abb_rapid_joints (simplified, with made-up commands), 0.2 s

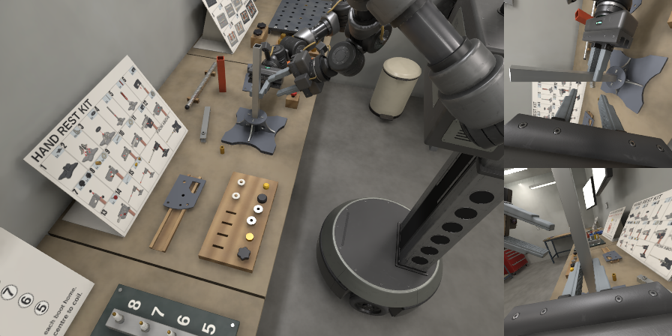R joints 71 19 -97 72 9 37 -106, 610 78 156, 1 100 1, 100 -1 0, 20. L joints 127 -4 -129 132 -72 -38 136, 543 102 216, 82 -1 -57, -57 0 -82, 40. Torso joints 704. Base. Camera 364 856 771, 20 -61 -77, -95 -33 1
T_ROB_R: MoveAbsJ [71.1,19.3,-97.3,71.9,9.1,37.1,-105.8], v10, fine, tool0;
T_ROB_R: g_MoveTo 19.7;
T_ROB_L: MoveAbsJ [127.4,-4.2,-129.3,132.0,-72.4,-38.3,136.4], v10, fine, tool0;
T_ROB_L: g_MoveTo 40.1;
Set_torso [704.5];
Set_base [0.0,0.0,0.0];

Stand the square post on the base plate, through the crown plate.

T_ROB_R: MoveAbsJ [70.7,19.3,-97.4,71.7,9.4,37.2,-106.1], v20, fine, tool0;
T_ROB_R: g_MoveTo 0.2;
T_ROB_L: MoveAbsJ [127.5,-4.3,-129.3,132.1,-72.5,-38.3,136.5], v10, fine, tool0;
